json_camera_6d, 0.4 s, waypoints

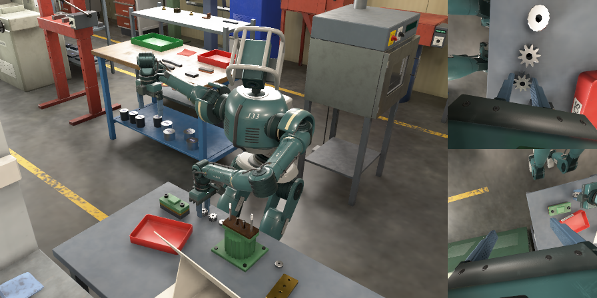R -303 -165 1697, 0 87 50, 76 33 -57, 110. L -84 257 1669, 0 87 50, -65 38 -66, 33. Base. Camera 1867, 0 -87 -50
{"right": {"position": [-0.303, -0.165, 1.697], "rotation": [0.654, -0.374, 0.658, 0.757, 0.327, -0.566], "gripper": 0.110}, "left": {"position": [-0.084, 0.257, 1.669], "rotation": [0.764, 0.323, -0.559, -0.645, 0.378, -0.664], "gripper": 0.033}, "base": [0.000, 0.000, 0.000]}

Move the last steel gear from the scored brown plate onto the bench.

{"right": {"position": [-0.303, -0.165, 1.697], "rotation": [0.654, -0.374, 0.657, 0.757, 0.327, -0.566], "gripper": 0.110}, "left": {"position": [-0.084, 0.260, 1.671], "rotation": [0.764, 0.323, -0.559, -0.645, 0.378, -0.664], "gripper": 0.000}, "base": [0.000, 0.000, 0.000]}
